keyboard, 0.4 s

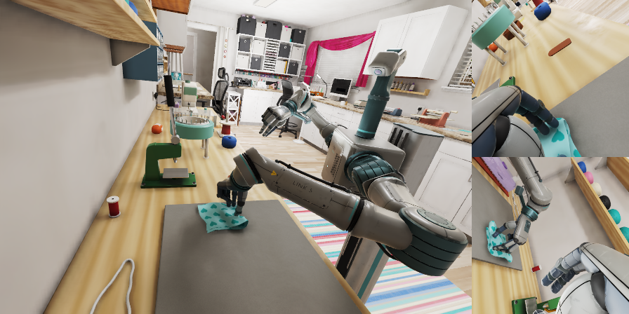R 141 212 809, -56 82 -6, -42 -35 -83, 30, tips 15 25 122, 24 70 123, 6 70 123, -8 31 79, -18 32 70. L 39 396 554, 1 100 -1, 35 -1 -94, 34, tips 15 -23 122, 24 -72 123, 6 -72 123, -9 -31 79, -18 -32 70. Camera 431, 4 37 93, 99 -11 0

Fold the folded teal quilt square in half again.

R> x1 L> f7
